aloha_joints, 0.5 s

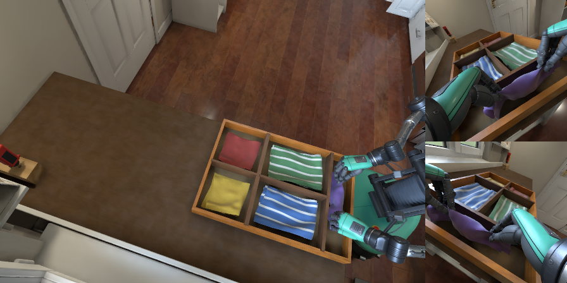R joints 17 12 -38 97 -13 -57 67, 531 -21 791, 25 30 -92, 95 -27 17, 1, tips 15 35 127, 22 51 126, 3 50 127, -13 48 122, -28 49 109. L joints 38 20 -25 64 70 -55 -31, 595 117 790, -7 -38 -92, -82 55 -17, 0, tips 15 -37 125, 21 -51 126, 4 -49 126, -13 -47 121, -27 -49 109. Torso joints 279. Base. Camera 1168 264 1764, -12 -46 -88, -99 12 7
[0.659, 0.357, -0.435, 1.112, 1.229, -0.965, -0.534, 0.00, 0.015, -0.037, 0.125, 0.021, -0.051, 0.126, 0.004, -0.049, 0.126, -0.013, -0.047, 0.121, -0.027, -0.049, 0.109, 0.302, 0.213, -0.657, 1.700, -0.221, -1.003, 1.167, 0.01, 0.015, 0.035, 0.127, 0.022, 0.051, 0.126, 0.003, 0.050, 0.127, -0.013, 0.048, 0.122, -0.028, 0.049, 0.109, 0.279, 0.000, 0.000, 0.000]

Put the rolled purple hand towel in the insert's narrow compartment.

[0.639, 0.374, -0.447, 1.144, 1.200, -0.973, -0.489, 0.00, 0.017, -0.050, 0.121, 0.020, -0.042, 0.123, 0.004, -0.044, 0.123, -0.012, -0.047, 0.122, -0.028, -0.049, 0.109, 0.305, 0.218, -0.669, 1.693, -0.187, -1.021, 1.161, 0.00, 0.016, 0.058, 0.121, 0.021, 0.043, 0.123, 0.004, 0.044, 0.124, -0.013, 0.048, 0.122, -0.028, 0.050, 0.109, 0.279, 0.000, 0.000, 0.000]
